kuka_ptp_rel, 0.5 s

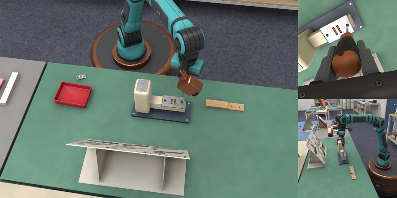R joints -29 17 63 0 99 43, 723 363 240, 0 -1 -100, 25 97 -1, 33. Camera 1519 351 1295, -54 -9 -83, -14 99 -2

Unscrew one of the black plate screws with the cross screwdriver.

PTP_REL {A1 0.26, A2 -0.07, A3 0.09, A4 0.21, A5 -0.12, A6 -56.64}
GRIP(23.7)
